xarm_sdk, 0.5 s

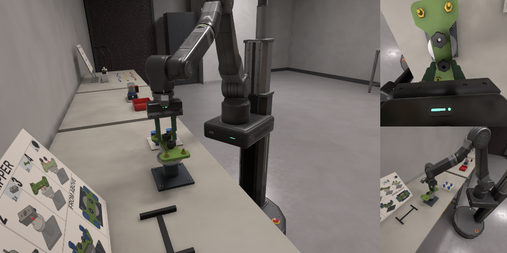R 597 70 1002, 0 0 -100, 83 -56 0, 39. Base. Camera 1112 656 1323, -69 -64 -35, -67 74 -5
arm.set_servo_cartesian([597.2, 69.6, 1002.0, -179.9, 0.0, 55.7])
arm.set_gripper_position(300)
base.move(0.0, 0.0, 0.0)

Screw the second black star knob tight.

arm.set_servo_cartesian([597.8, 68.7, 1002.4, -179.9, -0.1, 118.4])
base.move(-0.1, 0.1, 0.0)
